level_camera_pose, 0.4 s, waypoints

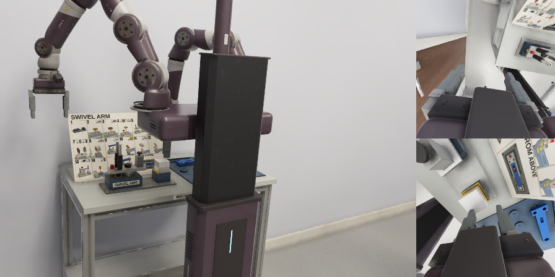R -153 433 1513, -1 100 0, -19 0 98, 48. L -533 239 1228, 0 100 0, 86 0 51, 94. Base. Camera 551, 2 23 97, 100 -7 0
R462608628499600500481500598048 L367560557500600500586500551094 B500500500

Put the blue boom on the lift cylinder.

R468609642499600501543500590048
